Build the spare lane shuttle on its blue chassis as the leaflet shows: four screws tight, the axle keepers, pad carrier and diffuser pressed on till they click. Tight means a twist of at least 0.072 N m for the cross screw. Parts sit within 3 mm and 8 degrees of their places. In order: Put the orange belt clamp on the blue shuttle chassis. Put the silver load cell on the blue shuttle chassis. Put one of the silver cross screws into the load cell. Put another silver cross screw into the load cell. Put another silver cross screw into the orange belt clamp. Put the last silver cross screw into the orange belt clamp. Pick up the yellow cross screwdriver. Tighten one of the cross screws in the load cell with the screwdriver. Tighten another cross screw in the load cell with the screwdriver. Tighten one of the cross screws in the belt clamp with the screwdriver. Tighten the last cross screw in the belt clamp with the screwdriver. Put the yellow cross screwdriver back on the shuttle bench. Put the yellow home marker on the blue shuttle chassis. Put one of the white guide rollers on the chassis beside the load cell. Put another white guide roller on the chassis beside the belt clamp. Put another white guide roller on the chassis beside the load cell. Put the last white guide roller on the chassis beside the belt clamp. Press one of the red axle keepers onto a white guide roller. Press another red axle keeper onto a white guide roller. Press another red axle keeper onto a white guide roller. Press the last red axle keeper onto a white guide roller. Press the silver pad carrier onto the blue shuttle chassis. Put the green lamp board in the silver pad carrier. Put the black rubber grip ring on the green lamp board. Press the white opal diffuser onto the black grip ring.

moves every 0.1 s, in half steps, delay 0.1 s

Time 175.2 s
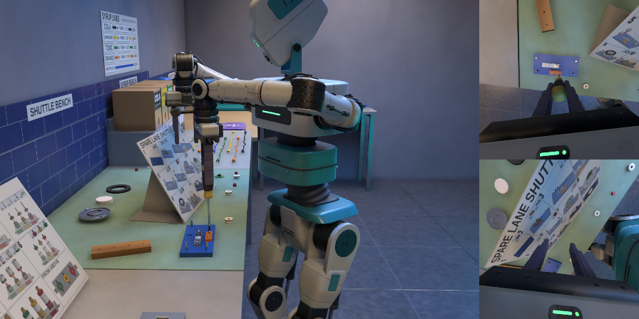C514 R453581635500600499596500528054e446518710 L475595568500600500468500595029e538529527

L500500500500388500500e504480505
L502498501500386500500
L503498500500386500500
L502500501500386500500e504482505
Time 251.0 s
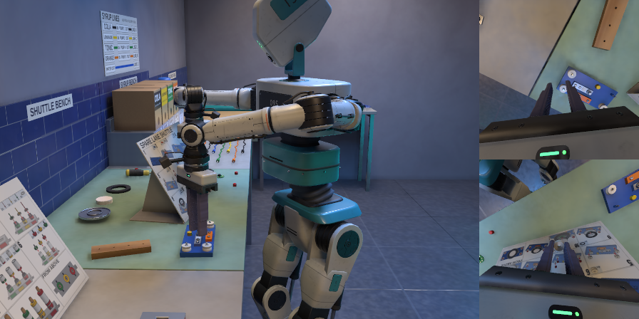C514 R460609637500600501442501419025e444550712 L470621537500600500440500580034e543539522

R499526399497498500500
R499526399
R498526398
R498526398
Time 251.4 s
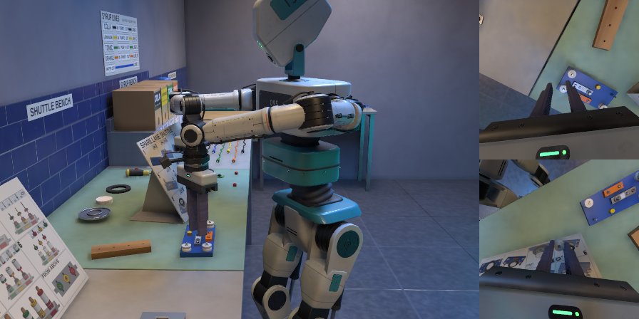C514 R461614615501600501442501418025e443553690 L470621537500600500440500580034e543539522

R496528399
R497534402
R496538409
R495538431498498503500
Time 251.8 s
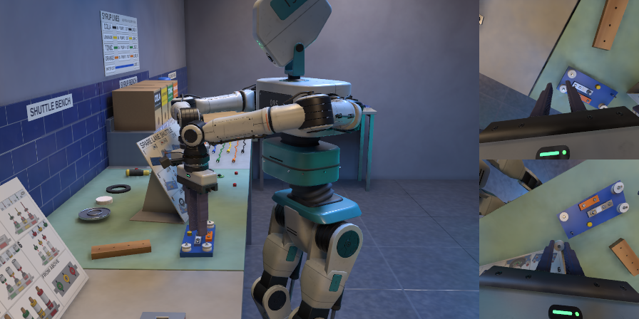C514 R461621593501600501443501418025e448556669 L470621537500600500440500580034e543539522

R494534452
R494520475
hold
hold
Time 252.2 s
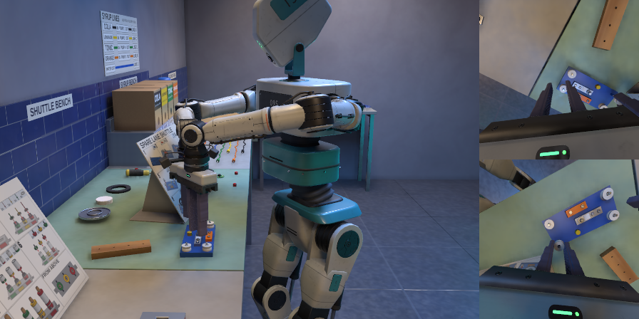C514 R461627584500600500443500418025e453559659 L470621537500600500440500580034e543539522

hold
hold
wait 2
R497500500
hold
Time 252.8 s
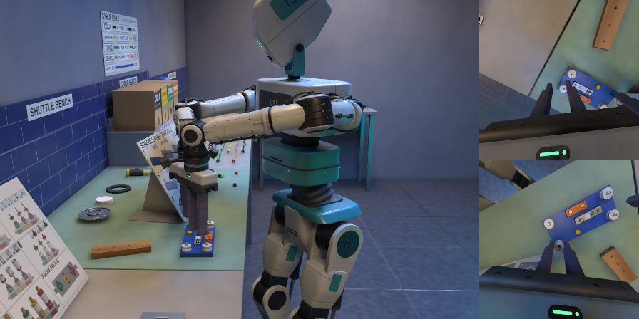C514 R460627584500600500443500418025e452558659 L470621537500600500440500580034e543539522

hold
hold
R502508501
R500514503
R500516503
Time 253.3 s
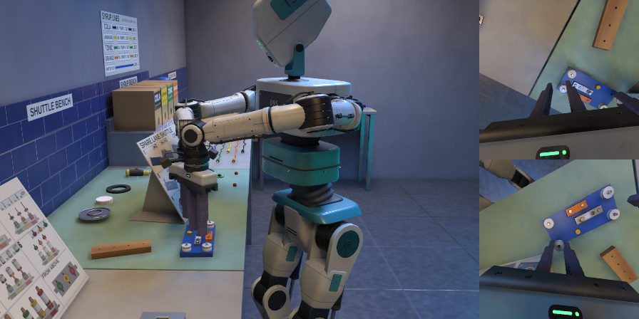C514 R460628584500600500443500418025e452559659 L470621537500600500440500580034e543539522

R500514500
R501514498
R501518498
R500526500
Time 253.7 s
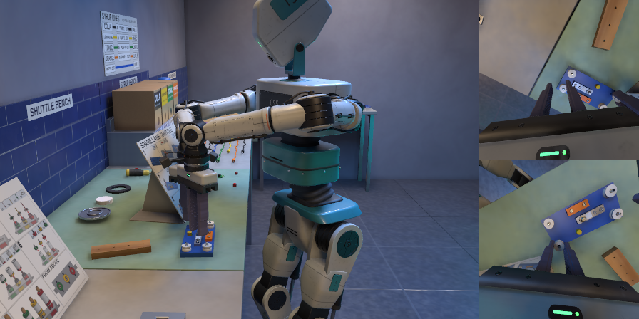C514 R460630585499600500443499418025e452560659 L470621537500600500440500580034e543539522

R500532500500498497500
R500536500
R498518499500500500500
R500510500
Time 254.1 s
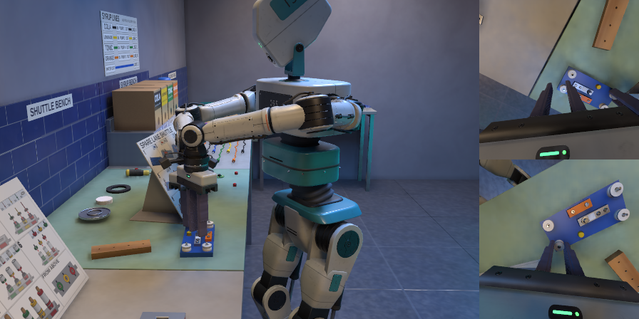C514 R460635584501600500444500417025e453563659 L470621537500600500440500580034e543539522

hold
hold
hold
R499494502
R499484502
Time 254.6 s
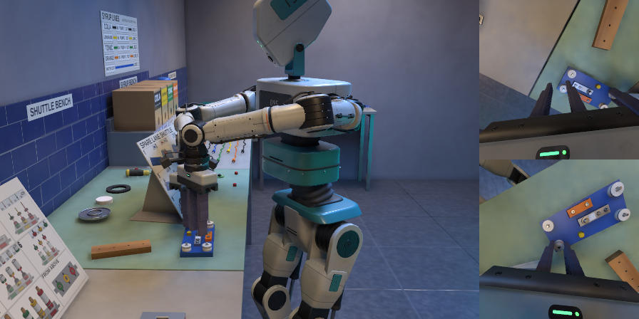C514 R460635584500600500444500417025e453563659 L470621537500600500440500580034e543539522

R500472500
R501466498
R501466498
R501470498
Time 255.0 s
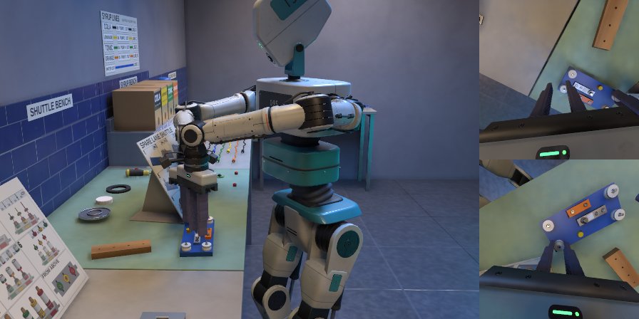C514 R460630585500600500444500417025e452561659 L470621537500600500440500580034e543539522

R500480500
hold
R500496500
hold
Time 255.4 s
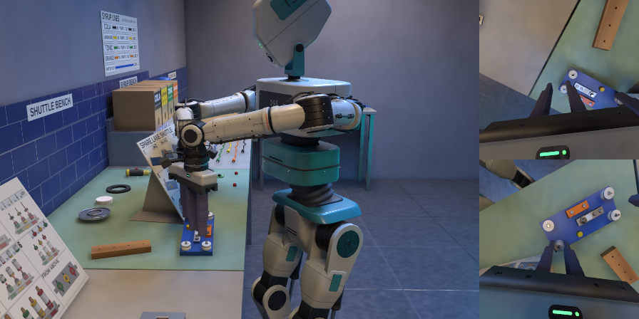C514 R460627585500600500444500417025e452559659 L470621537500600500440500580034e543539522

R500498500
R500506500
R500514500
R501516498
R502520501
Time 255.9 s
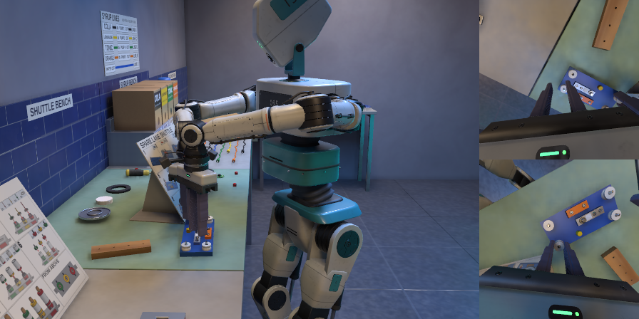C514 R460629584500600500444500417025e452560659 L470621537500600500440500580034e543539522

R500522500
R500522500
R500516500
R501518498
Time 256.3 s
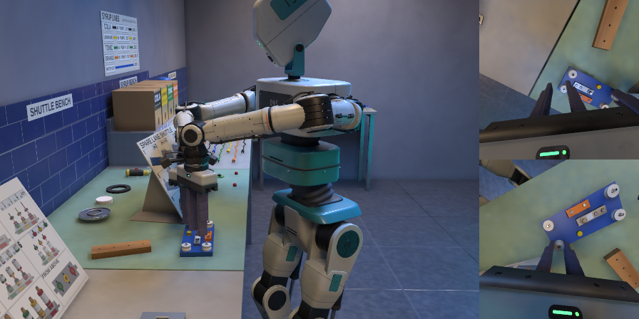C514 R460632585500600500444500417025e453561659 L470621537500600500440500580034e543539522

R501512498
R501510498
hold
hold
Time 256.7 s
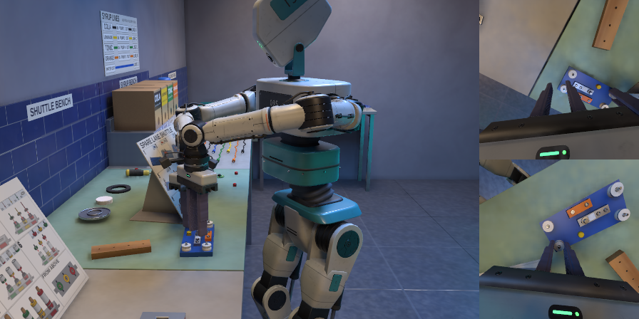C514 R460635585500600500444500417025e453563659 L470621537500600500440500580034e543539522

hold
R501502498500500500510
hold
hold
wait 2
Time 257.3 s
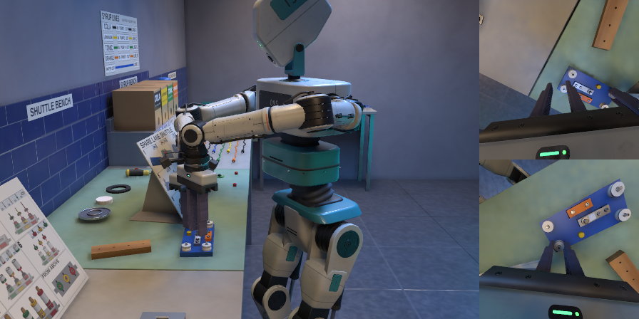C514 R460636584500600500444500417034e453563659 L470621537500600500440500580034e543539522

hold
R499488502
R499466502
R500454510
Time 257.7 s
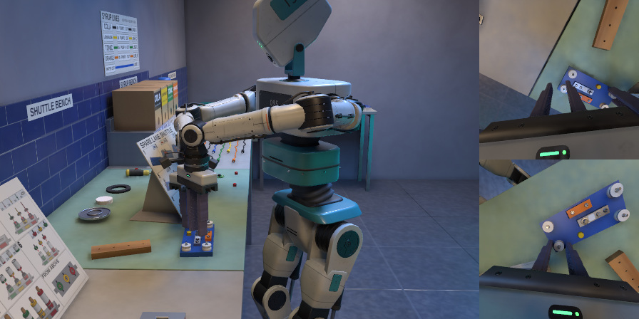C514 R460634585500600500444500417035e453563659 L470621537500600500440500580034e543539522

R502456527
R501460551
R501460574
R502460590500502500500
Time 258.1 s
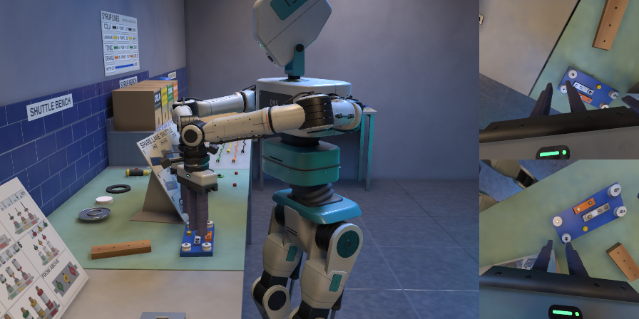C514 R460624593500600500444500417035e449558665 L470621537500600500440500580034e543539522

R504464596
R504468601e479480590
R504468601e485480592
R505470602e492486592
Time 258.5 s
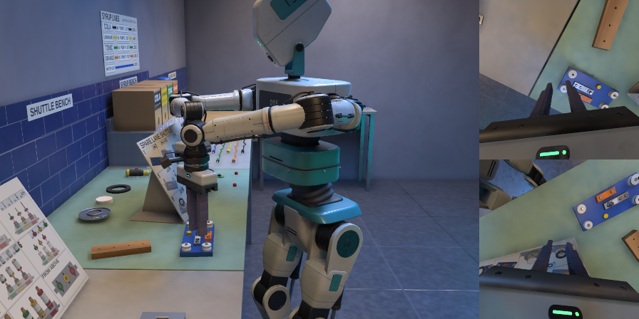C514 R461616614499600499443499418035e443554684 L470621537500600500440500580034e543539522

R505470602e498488594
R504470601502502497500e504484596
R504470601
R504468601
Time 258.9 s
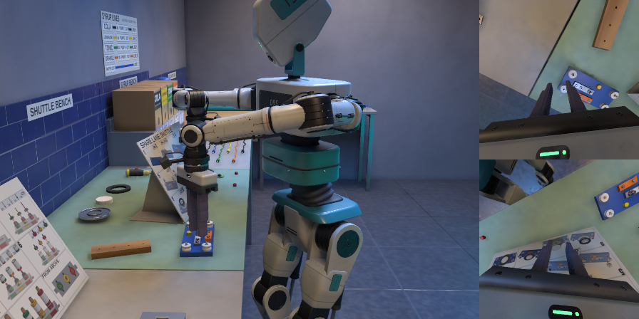C514 R462610636500600499442499418035e443551706 L470621537500600500440500580034e543539522

R504468601
R505470602
R505470602503502500500
R504468601
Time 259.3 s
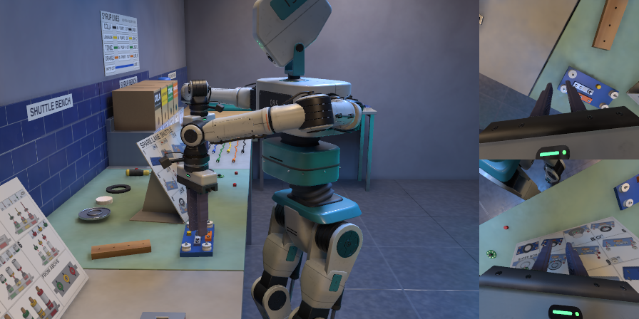C514 R463603658500600499442499419035e449549728 L470621537500600500440500580034e543539522

R502468602
R502470602501500498500
R504470601
R505468602
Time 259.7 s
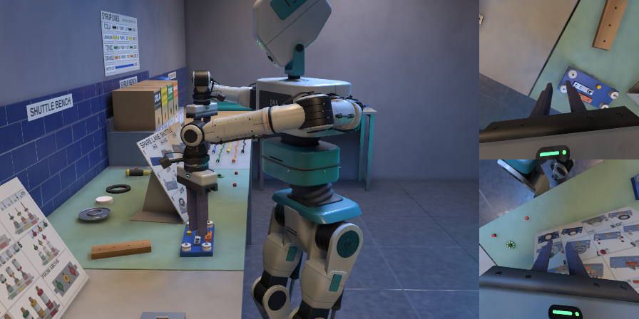C514 R464596680500600499441499419035e464548751 L470621537500600500440500580034e543539522

R504468601
R501474601501502498500
R497486603
R489506600
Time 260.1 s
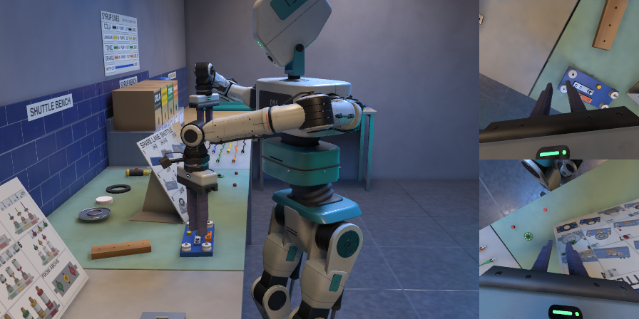C514 R464590702500600499441499419035e487549767 L470621537500600500440500580034e543539522

R481534591e601494526
R474554583e589484518
R468564579502502501500
R464570573
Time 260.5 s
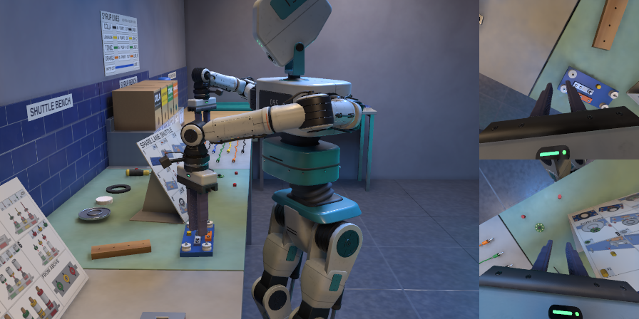C514 R460598721501600499441500420035e509548773 L470621537500600500440500580034e543539522

R461570571
R456570567
R449570564
R445568559e478502499
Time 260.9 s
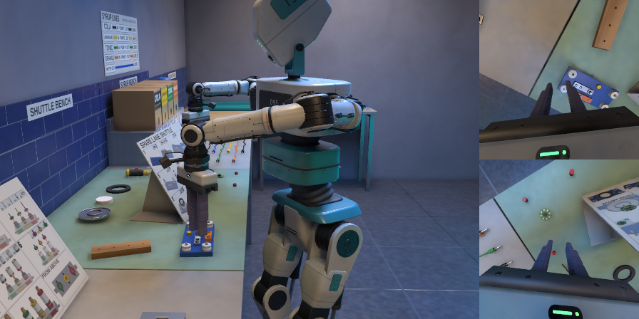C514 R452614736501600499440500420035e516547774 L470621537500600500440500580034e543539522

R442568553503502502500e468510499
R450564542
R464558528
R481542515
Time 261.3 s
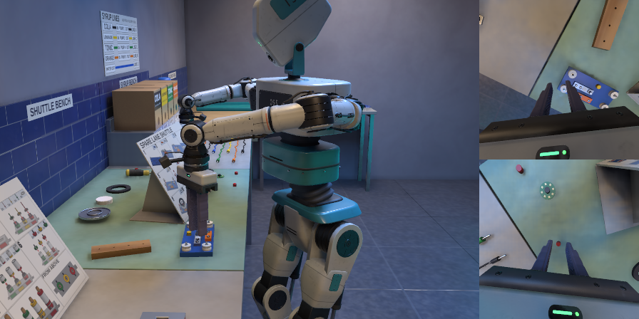C514 R441628746501600499439500421035e510548773 L470621537500600500440500580034e543539522

hold
R499504502
hold
hold
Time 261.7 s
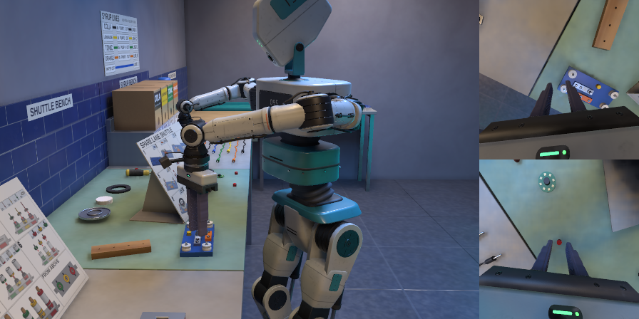C514 R439632748500600500439500420035e508547773 L470621537500600500440500580034e543539522

hold
hold
R501500498
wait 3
R497512500
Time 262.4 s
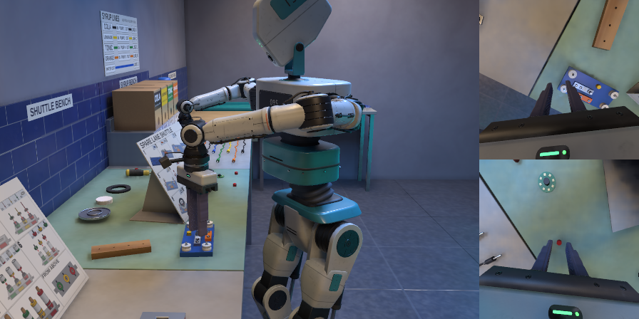C514 R439632747500600500439500420035e508547773 L470621537500600500440500580034e543539522

R496524502
R497526500
R500520500
R500518500
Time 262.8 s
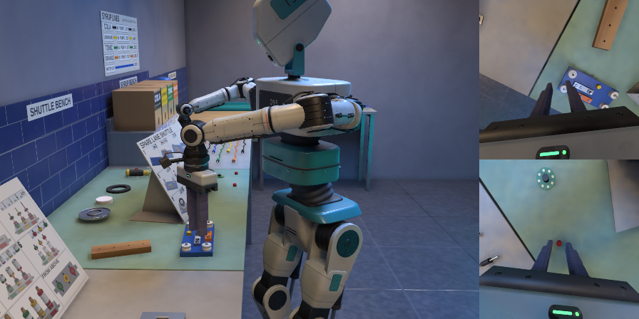C514 R439636748500600500439500420035e506547773 L470621537500600500440500580034e543539522

R500516500500500500465
R500514500
R500508500
hold
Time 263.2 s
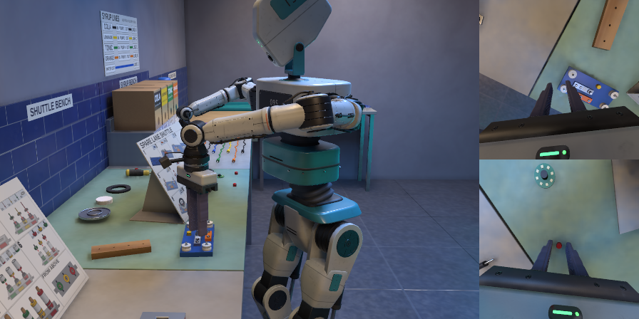C514 R439639748500600500439500420035e505547773 L470621537500600500440500580034e543539522

hold
hold
hold
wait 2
R501476498
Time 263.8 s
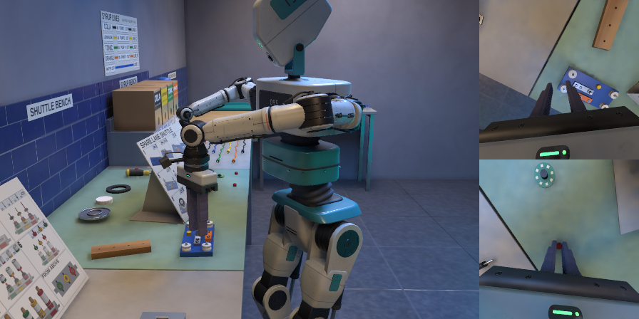C514 R439639748500600500439500420014e505547773 L470621537500600500440500580034e543539522

R504448495e518504503
R514426485e525506504
R526418472498498499500
R542422454
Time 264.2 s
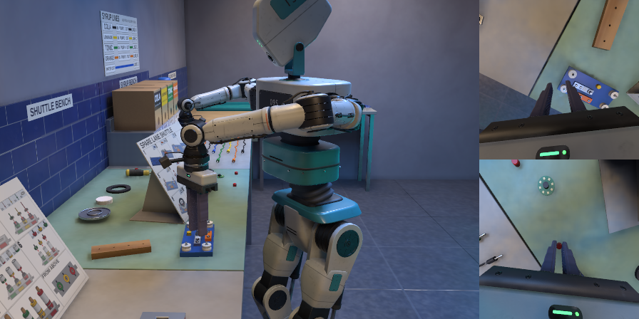C514 R441627745500600500439500420014e509548773 L470621537500600500440500580034e543539522

R552430442498498499500
R557434435498496499500
R557436435e508506499
R552436432500498497500
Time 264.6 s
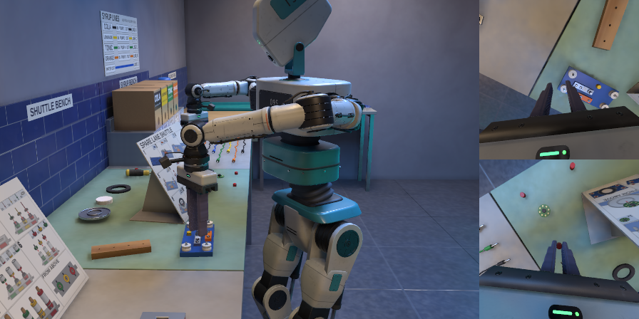C514 R452612733499600499441499419014e515547774 L470621537500600500440500580034e543539522

R543434427500498497500
R528432423500496497500
R515434418
R506456406
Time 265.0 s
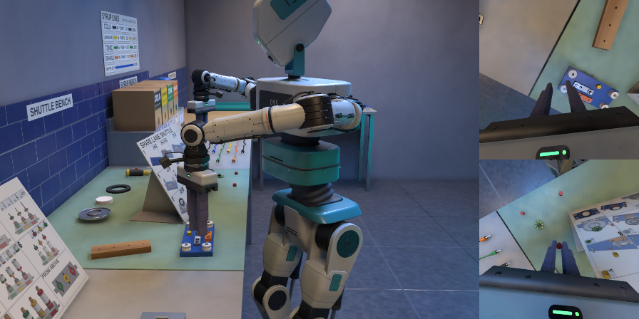C514 R460597717499600500443500418014e510548773 L470621537500600500440500580034e543539522

R503484397498498499500
R506506394498496499500
R507520395498496499500
R507526395
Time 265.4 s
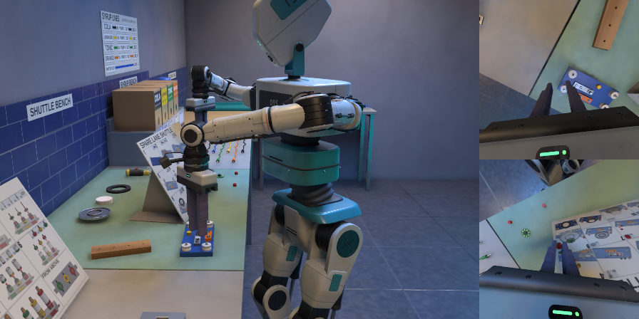C514 R461594695500600500444500417014e485548766 L470621537500600500440500580034e543539522

R507526395498498499500e398508420 Le500500500
R507526395497496500500
R507526395
R507526395497498500500
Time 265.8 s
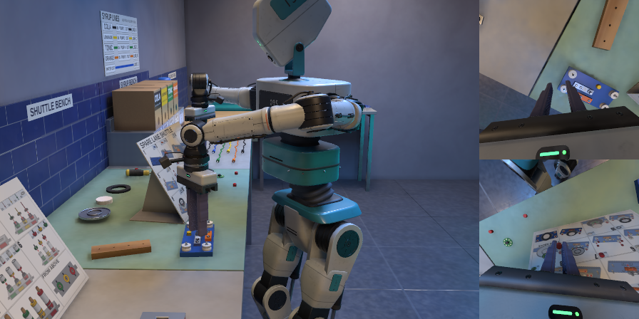C514 R462600672500600500446500416014e462550748 L470621537500600500440500580034e543539522

R506526396
R506526396500498500500
R506526396500496500500
R506526396497496500500
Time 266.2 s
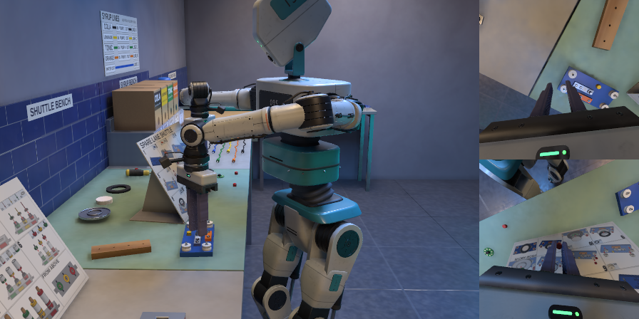C514 R464606650501600501447501415014e447554724 L470621537500600500440500580034e543539522

R506526396e482508398
R506526396497498500500
R506526396
R506528396497496500500
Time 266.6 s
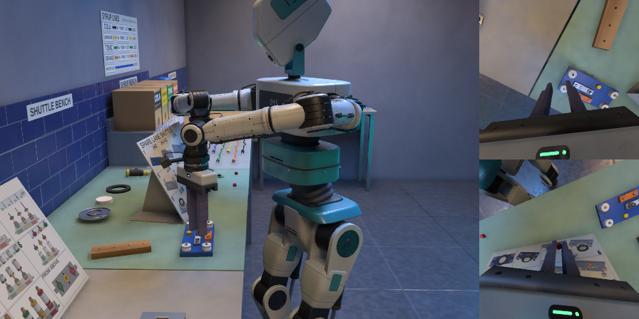C514 R466612627501600500449501414014e443556700 L470621537500600500440500580034e543539522

R505526395
R505526395499498502500
R506528396499498502500
R514534403
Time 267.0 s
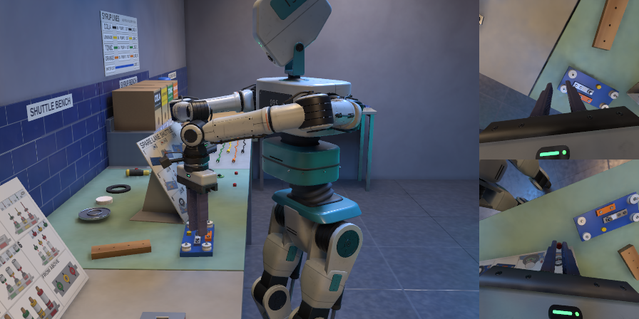C514 R468617604501600501451501413014e445558678 L470621537500600500440500580034e543539522

R521538413497498500500
R525536431
R525530454497498500500
R514518478
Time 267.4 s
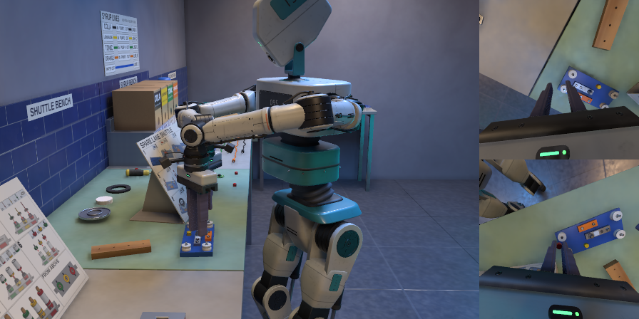C514 R473625587501600500452501412014e452561660 L470621537500600500440500580034e543539522

hold
hold
R498500499
hold
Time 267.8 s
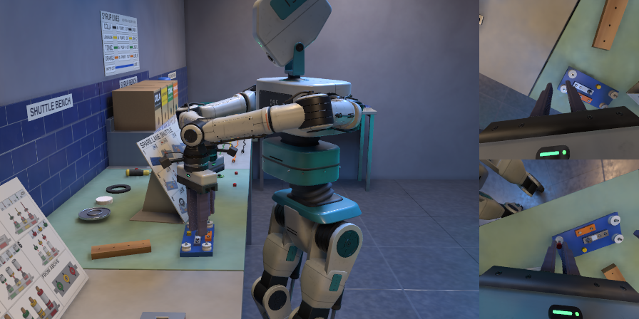C514 R474627585500600499452500412014e454562658 L470621537500600500440500580034e543539522

R500502500
R500510500
R500518500
R500518500
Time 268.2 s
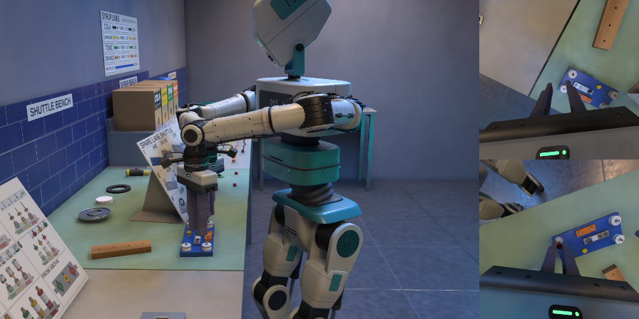C514 R474628585501600500452500412014e454563658 L470621537500600500440500580034e543539522

R500514500
R500514500
R500516500
R500518500
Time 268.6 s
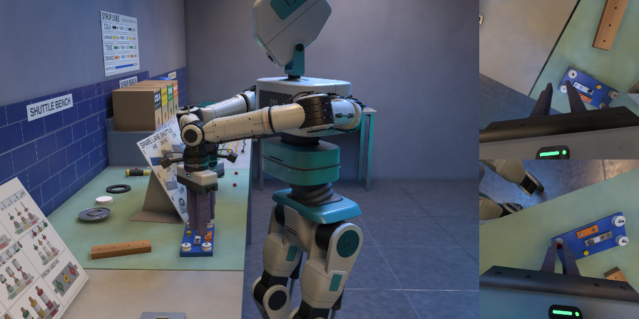C514 R474632585501600500452500412014e454565658 L470621537500600500440500580034e543539522

R500516500499498502500
R498516499
R498514499500500500500
R498506499
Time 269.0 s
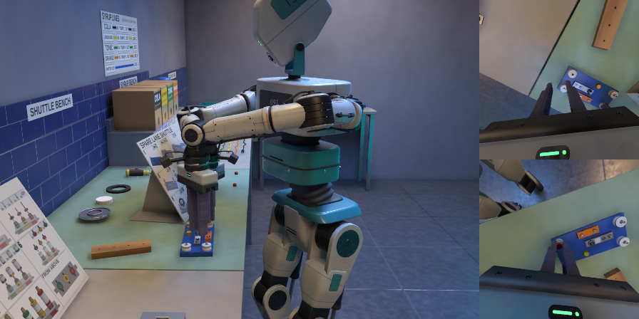C514 R474632585500600499453499412014e454565658 L471621537500600500440500580034e543539522

R498498499
R498496499
hold
hold
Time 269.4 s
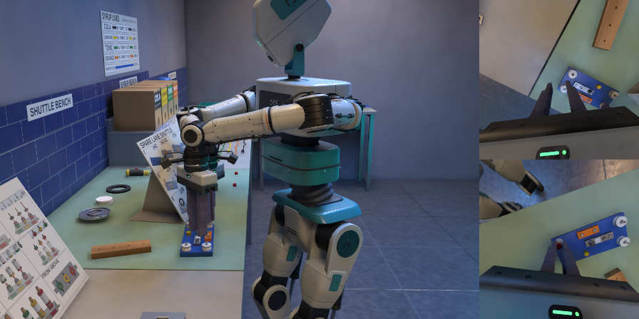C514 R474632585500600500453500412014e454565658 L470621537500600500440500580034e543539522

hold
R500498500
R500500500500500500510
hold
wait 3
